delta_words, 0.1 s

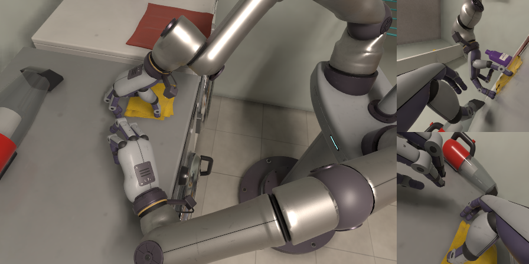R -133 557 432, 0 100 0, -100 0 0, 83, tips 17 -1 136, 27 98 138, 5 99 138, -11 30 88. L -145 505 309, -62 44 64, 0 83 -56, 40, tips 17 -23 137, 25 -80 138, 6 -80 138, -11 -31 88. Camera 574, 4 83 56, 100 -5 0

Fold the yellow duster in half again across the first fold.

R left 1 up 11 tipaway 0 open 3t501498500i500502500m500501500r500500501 L right 0 open 1t500501499i500500500m500500500r500500500
